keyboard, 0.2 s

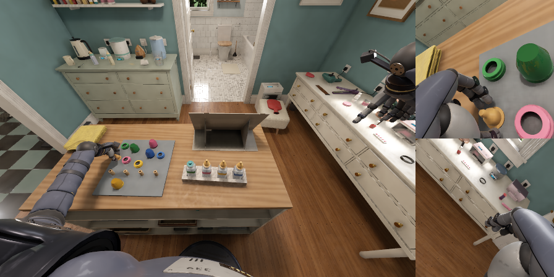R 556 301 370, 0 100 0, 97 0 23, 96, tips 15 -12 123, 21 106 124, 4 106 125, -13 107 122, -28 104 102. L -537 670 471, 0 100 0, 32 0 -95, 36, tips 15 -21 124, 24 -72 125, 6 -72 125, -10 -40 66, -22 -39 59. Base. Camera 706, 0 74 67, 100 0 0

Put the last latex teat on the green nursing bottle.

L> f6 x1
